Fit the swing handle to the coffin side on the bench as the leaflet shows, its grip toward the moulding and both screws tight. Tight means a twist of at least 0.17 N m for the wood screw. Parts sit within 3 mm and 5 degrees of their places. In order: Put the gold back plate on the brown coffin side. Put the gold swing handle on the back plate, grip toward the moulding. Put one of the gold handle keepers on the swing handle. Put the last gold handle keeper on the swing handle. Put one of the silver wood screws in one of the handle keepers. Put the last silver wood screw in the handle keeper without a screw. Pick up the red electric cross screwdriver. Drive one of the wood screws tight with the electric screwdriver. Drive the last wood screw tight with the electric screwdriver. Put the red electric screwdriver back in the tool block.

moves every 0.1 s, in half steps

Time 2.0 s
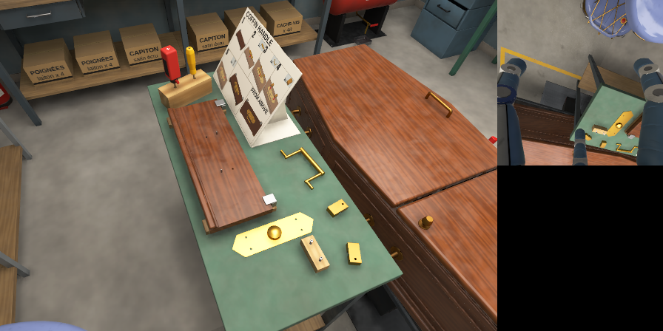C552 R487623228500600499474501597142t500418647i571541647m429541647e407557236

hold
B501502500
B505508502
B510516504
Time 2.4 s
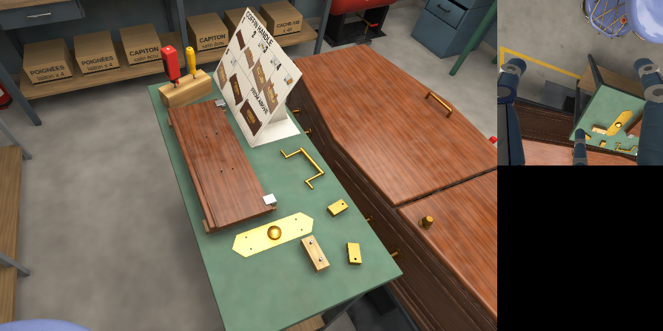C552 R488623230500600500474500597142t500418647i571541647m429541647e407557237

B515524505
B520531506
B525538508
B528544510
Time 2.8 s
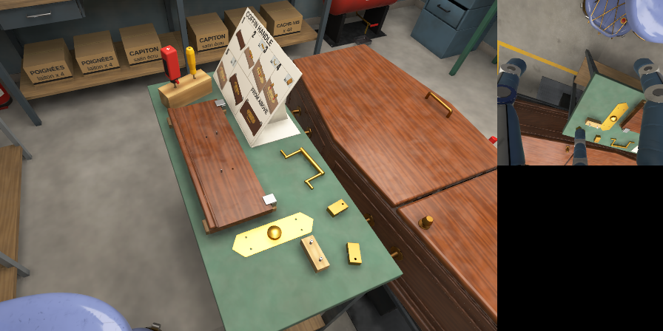C552 R493623248500600500472500596142t500418647i571541647m429541647e411557252

B531550511
B534555512
B537558512
B538560513
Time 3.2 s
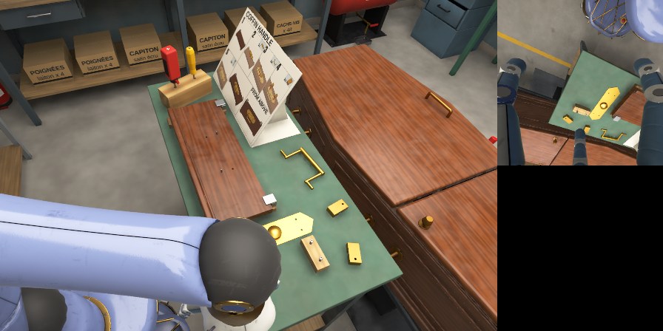C552 R501623278500600500469501595142t500418647i571541647m429541647e419557278

B539561513
B538562513
B538561513
B536558513
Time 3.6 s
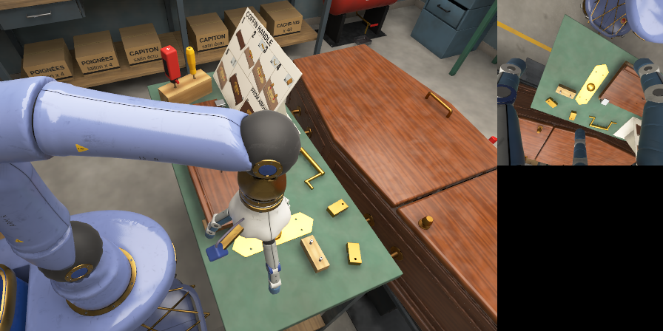C552 R508623311500600499465501594142t500418647i571541647m429541647e426557307

B534554512
B532550510
B529545509
B524538508
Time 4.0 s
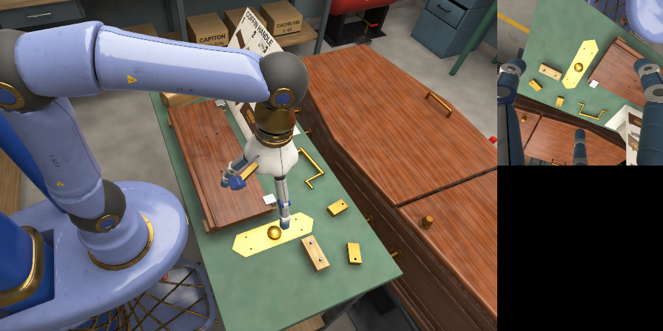C552 R513623338500600499463501593142t500418647i571541647m429541647e431557332

B519531507
B515524505
B511516504
hold
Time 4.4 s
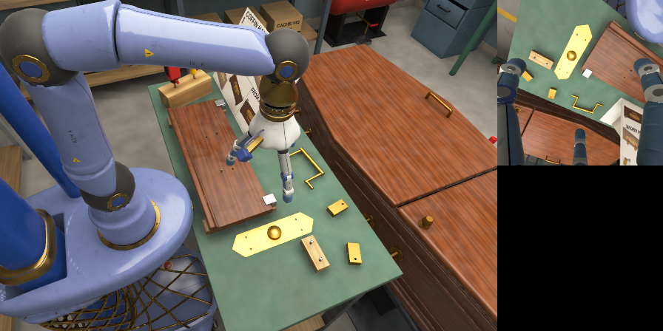C552 R515623349500600499461501592142t500418647i571541647m429541647e433557345

hold
hold
hold
hold
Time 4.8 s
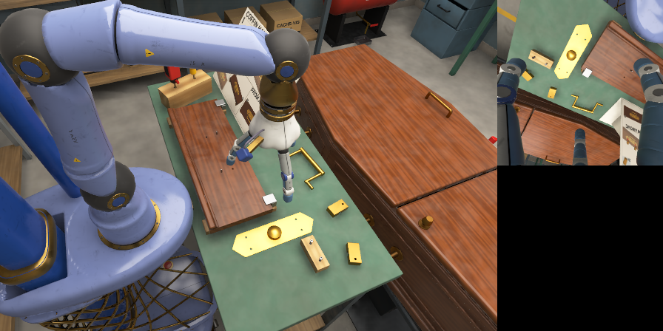C552 R515623349500600499461501592142t500418647i571541647m429541647e433557345

hold
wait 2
E494503
E473513
E441530
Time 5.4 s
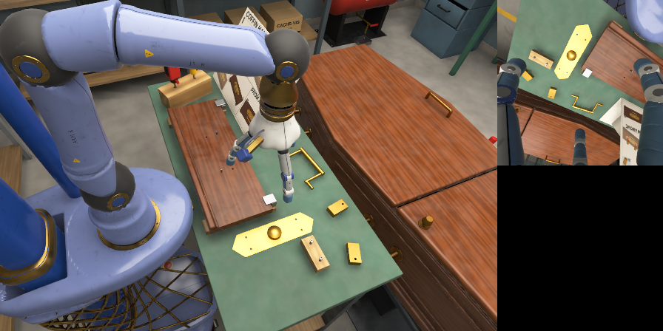C552 R514623349500600500461501592142t500418647i571541647m429541647e433557345

E409546
E390556
E390555
E411545
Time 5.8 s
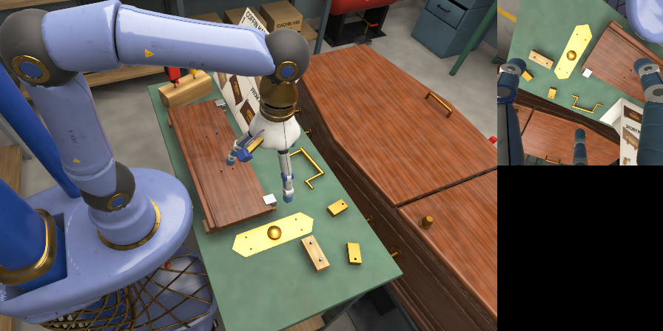C552 R514623349500600500461501592142t500418647i571541647m429541647e433557345

hold
hold
hold
hold
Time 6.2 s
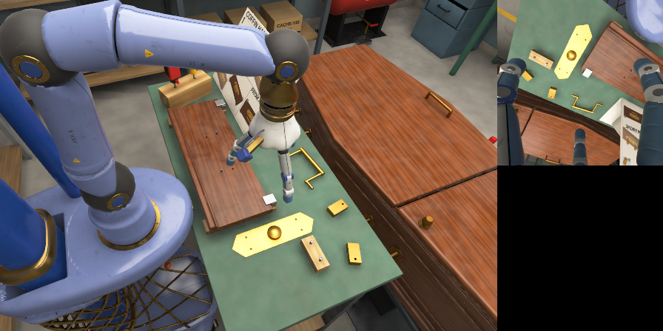C552 R514623349500600500461501592142t500418647i571541647m429541647e433557345

hold
hold
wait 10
R503526499t500504500i497498500m503498500
R508554496t500509500i492495500m508495500
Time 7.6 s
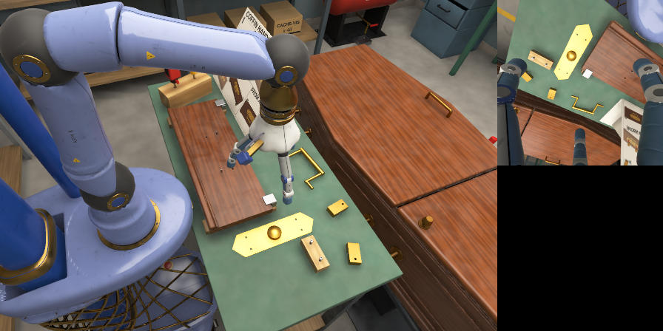C552 R515626349500600500461500592142t500420647i569540647m431540647e434557346

R512578495t500512500i490494500m510494500
R514590496t500510500i491495500m509495500
R514598496t500507500i491495500m509495500
R516600495t500506500i491495500m509495500
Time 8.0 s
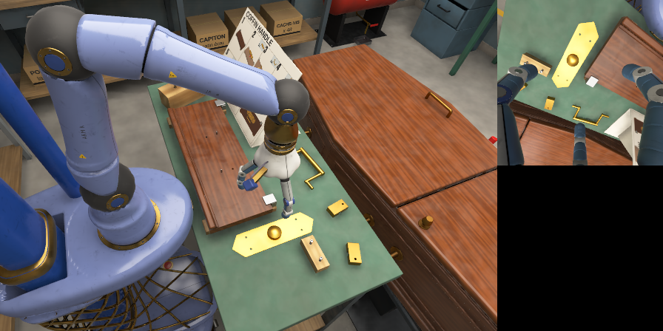C552 R518645348500600500461500592116t500433647i557533647m443533647e440558350

R516600495t500505500i491495500m509495500
R516600495t500506500i491495500m509495500
R514600494t500507500i491495500m509495500
R514600494t500508500i490495500m510495500
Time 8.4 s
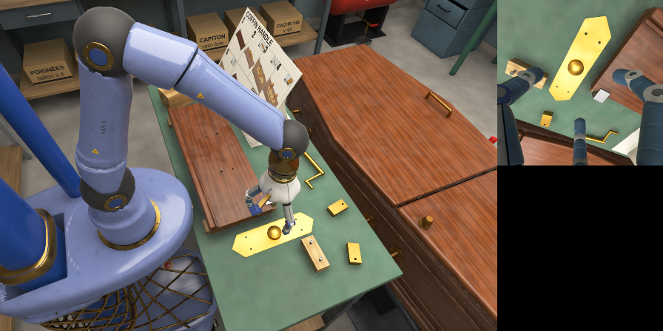C552 R521666347499600500461500592095t500441647i546527647m454527647e451561356

R514598494t500508499i490494499m510494499
R514594496t500508499i490494495m510494495
R512580495t500508500i490494491m510494491e557530520
R509562497t500508500i490494487m510494487
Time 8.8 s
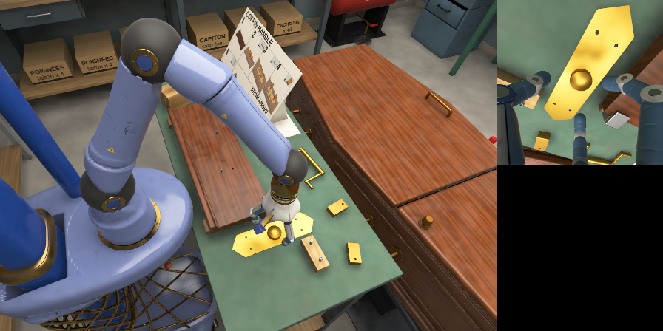C552 R524685345499600499461500592068t500451646i533519641m467519641e465567361

R505534497t500511495i496498494m504498494
Rt500512491i497498495m503498495
Rt500512489
Rt500509495i495497497m505497497
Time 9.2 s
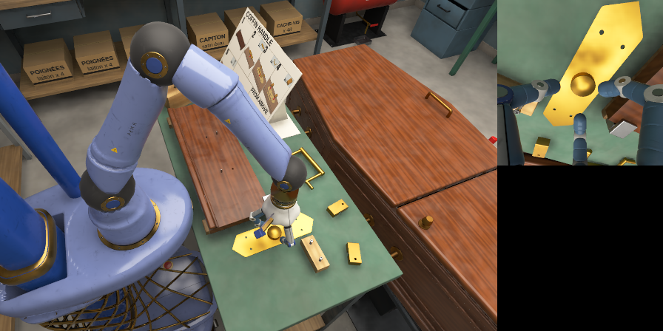C552 R524687345500600500461500592051t500466637i528516634m471516634e468569362

Rt500509500i488493494m512493494
Rt500498501i500500499m500500499
R499510502t500499496i503502501m497502501
R497528503
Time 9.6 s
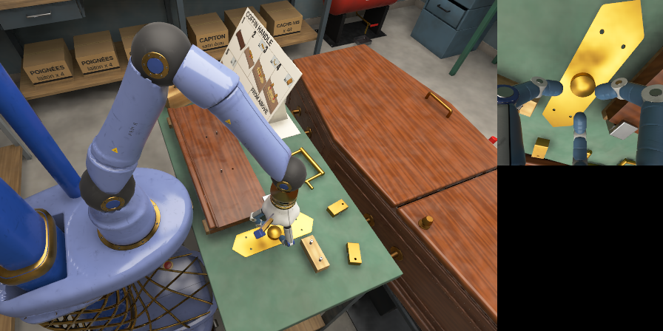C552 R524689345500600500461501592046t500468635i526515632m474515632e468569362

R497538503
R499534504
R497528501
R498522499
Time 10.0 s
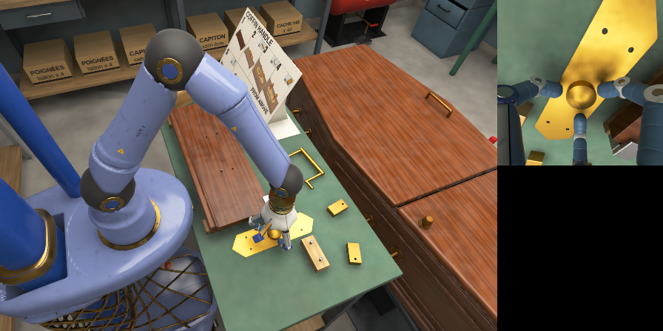C552 R524696346500600499461501592048t500468633i528516633m472516633e473572362

R498516499
hold
hold
R500498500
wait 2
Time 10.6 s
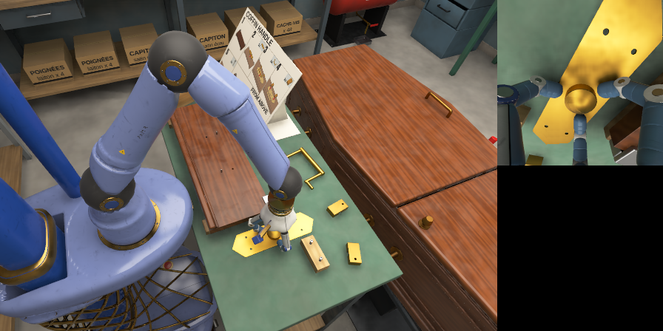C552 R524697346500600500461501592048t500468633i528516633m472516633e474572362

Rt500503500i498499500m502499500
Rt500505500i496498500m504498500
hold
Ri495497500m505497500
Rt500506500i495497500m505497500
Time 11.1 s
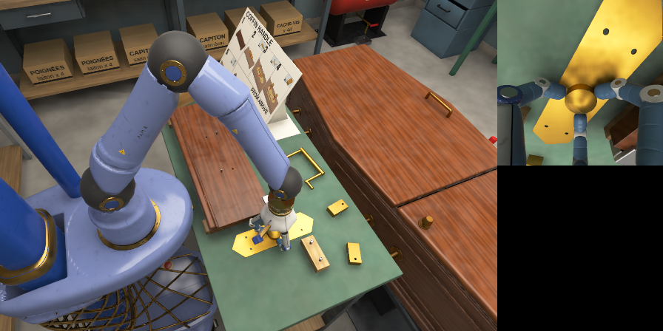C552 R524697346500600500461501592039t500472633i524514633m476514633e474572362

Rt500506500i495497500m505497500
Rt500502499i500500499m501500499
Rt500505496i490494494m510494494
Rt500511492i482489487m518490487
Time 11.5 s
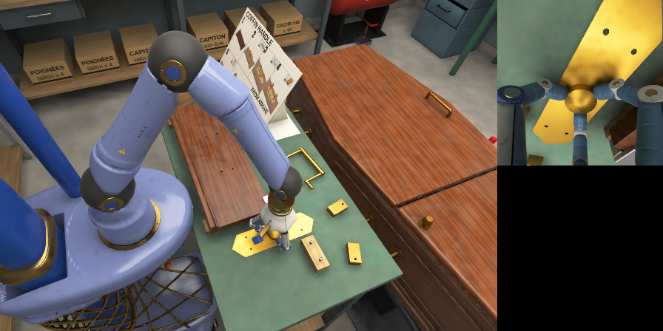C552 R524697346500600500461501592034t500475632i522513633m479512633e474572362

Rt500512493
Ri482490488
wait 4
R500498500
hold
hold
R500474500
R500450500
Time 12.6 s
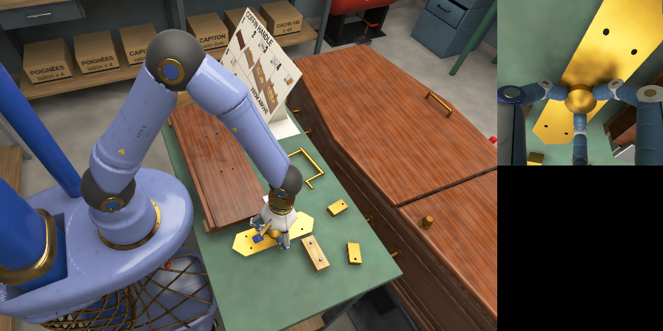C552 R524694346500600499461501592033t500475633i522513633m479512632e473572362

R500434500t500512493i481489488m518490488
R500434500t500512492
R500456500t500514491i479488485m520489486
R501482498t500516490i477487483m522488484
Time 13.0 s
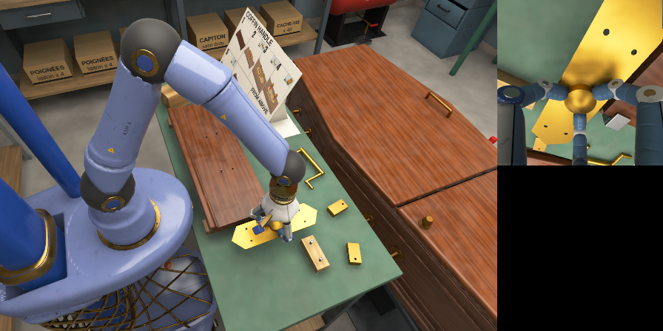C552 R523684346500600499461501592033t500475633i522513633m479512632e465567361

Rt500517489i476487482m523488482
hold
hold
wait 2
R499498502e501502509
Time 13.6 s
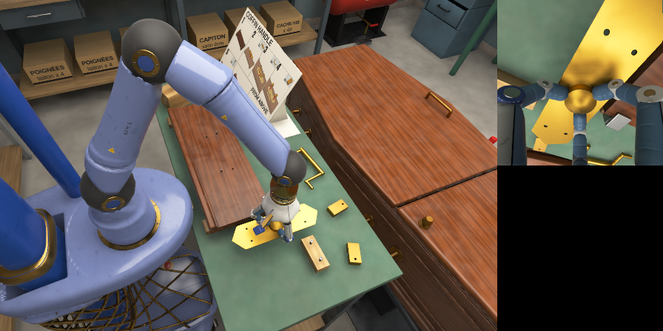C552 R524684346500600500461501592033t500476633i522513633m479512632e465567361

hold
hold
hold
R489480515500508500500
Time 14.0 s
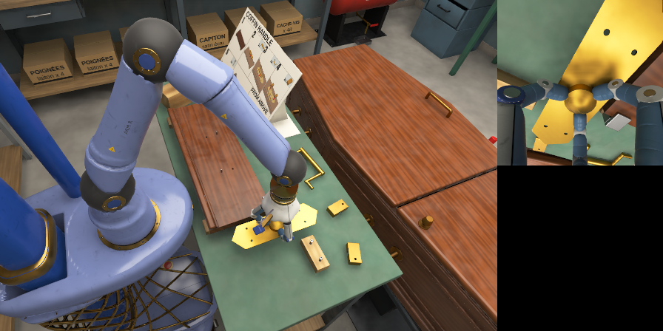C552 R523684346500600500462500592033t500475633i522513633m479512632e465567362

R476464536500520500500
R459462562500534500500
R447474580500548500500
R444486589500558500500
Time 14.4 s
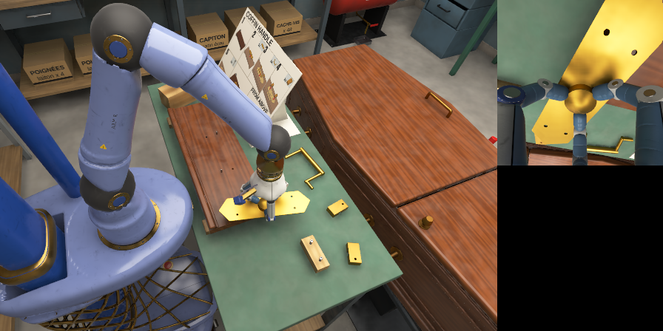C552 R515678360501600499489501599033t500476633i522513633m479512632e454563363

R442492591500562500500
R443496587502564501500
R446496584502566501500
R447496582501566503500
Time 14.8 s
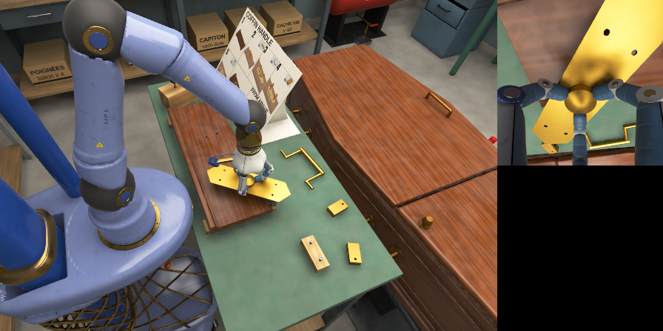C552 R503677378501600499535501594033t500476633i522513633m479512632e445560365

R446496584501564503500
R446496584502564501500e469500519
R445496585502564501500e469502524
R442498589502562501500e473504525
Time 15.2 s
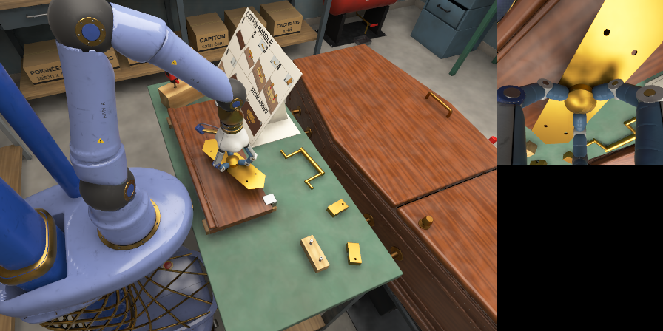C552 R491677396500600499573501569033t500476633i522513633m479512632e438560369

R442500589502560501500e477508526
R449506582502550501500e479510533
R460512567500538500500e485512535
R476518541500522500500
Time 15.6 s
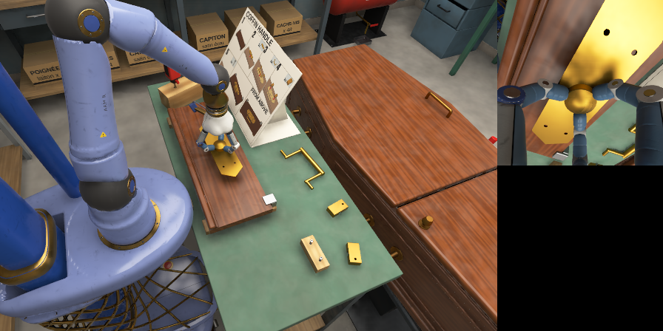C552 R481680412500600499591500541033t500476633i522513633m479512632e434562375

R491518516502508501500
R499512502m524489483
hold
hold
hold
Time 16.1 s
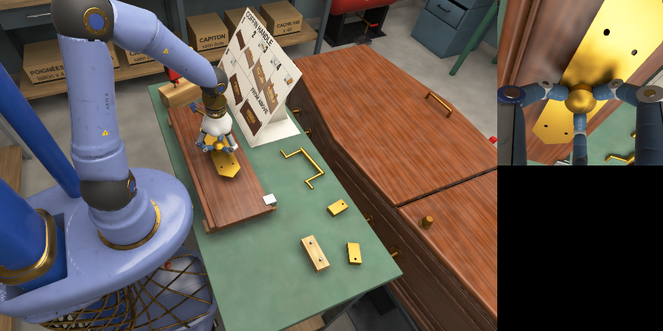C552 R481682412500600500592500540033t500476633i522513633m479512633e434563378

R499500497
R499506496
R499508496
R501508496
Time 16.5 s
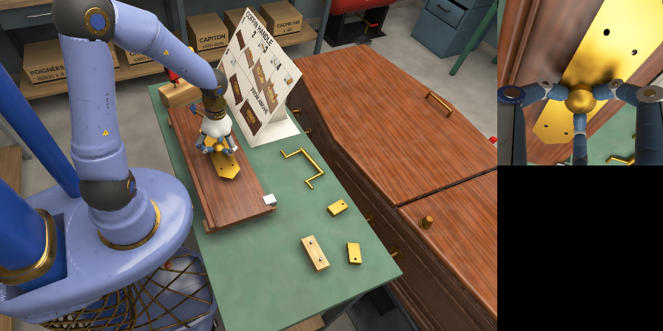C552 R481684412500600500592500540033t500476633i522513633m479512633e434563379

R501504498
hold
hold
R500502500
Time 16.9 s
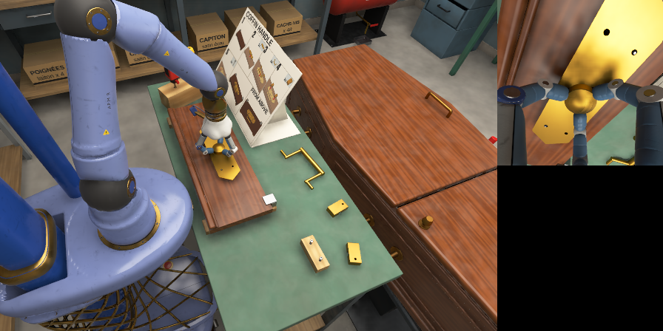C552 R481685412500600500592500540033t500476633i522513633m479512633e435564380

R500508500
R500510500
R500508500
R500504500
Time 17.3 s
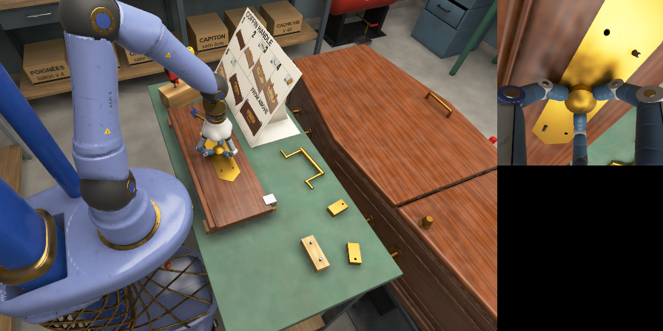C552 R481687412500600500592500540033t500476632i522513633m479512633e435564381

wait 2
R500502500t500509495i487492492m513494493
Rt500499500i499500500m501500500
Ri501500500m499500500
Rt500498500i501501500m499501500
Rt500498500i502501500m498501500
R501502498t500497500i502501500m498501500
Rt500495500i504503500m495503500
Rt500496500i505503500
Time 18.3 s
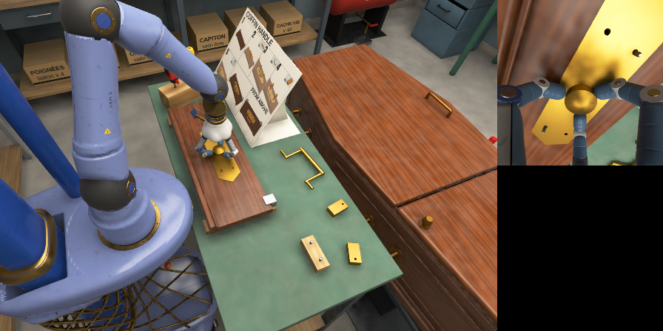C552 R481687412500600500592500540041t500471632i525514633m476514633e435565382

Rt500498500m496503500
Rm497502500
R502488501
R504464499
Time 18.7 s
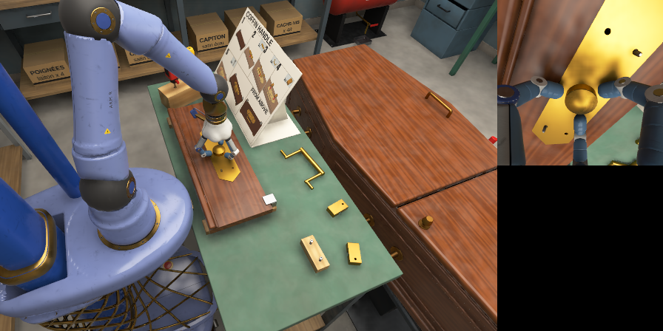C552 R481686412500600500592500540048t500469632i528517633m472516632e435564381

R529456495i499499500m501500500
R569472486500498500500m502499500
R602494482499496502500
R612506477500496500500
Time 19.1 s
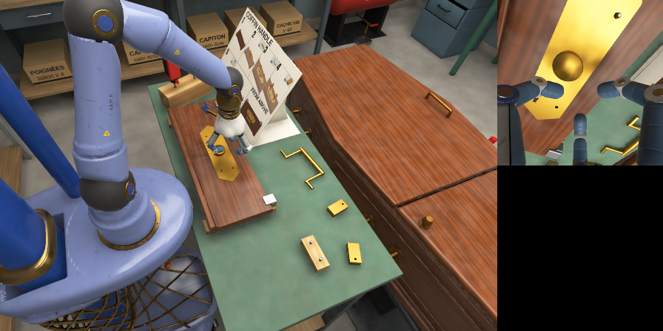C552 R493681410499600500591501542047t500469632i527516633m473516632e440565381

R612510477500494500500
R614512480501494498500e567540540
R616514485499494497500
R616514491499494497500
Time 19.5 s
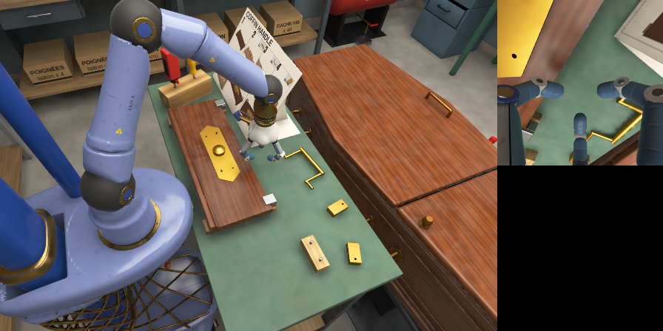C552 R517683405499600499589501545046t500469632i527516633m473516632e454573389

R616512499501494498500
R615514509503494499500
R613514519
R614514526501496496500
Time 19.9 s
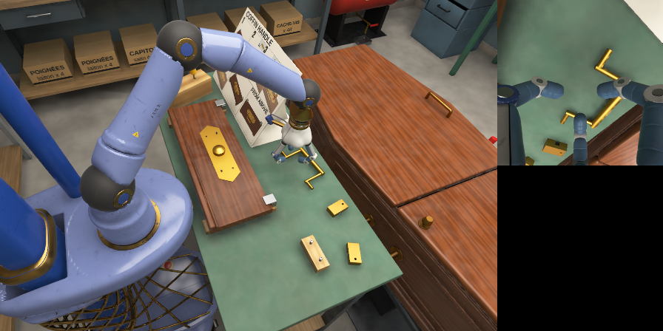C552 R541686407498600499587502548046t500469632i527516633m473516632e471586393

R600512528501496496500
R582510526501496498500
R555506520
R526502510
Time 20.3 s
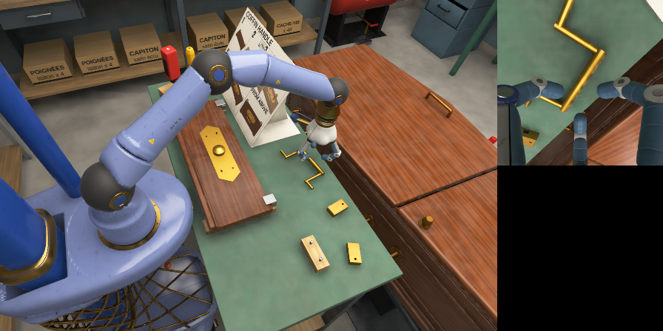C552 R558688411498600499586502551046t500469632i527516633m473516632e484600393

hold
hold
hold
hold
